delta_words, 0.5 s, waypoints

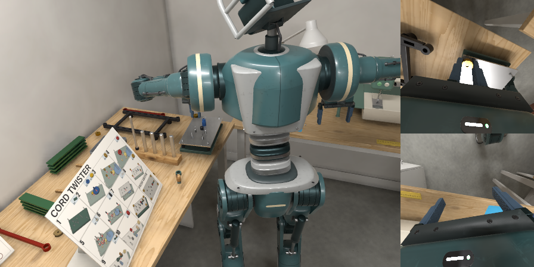R 508 758 1192, 0 100 0, -100 0 -3, 110. L -80 806 1392, 1 100 0, 98 -1 -22, 23. Base. Camera 869, -4 55 83, 100 7 0

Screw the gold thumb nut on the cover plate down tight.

L right 0 open 13 B500500500
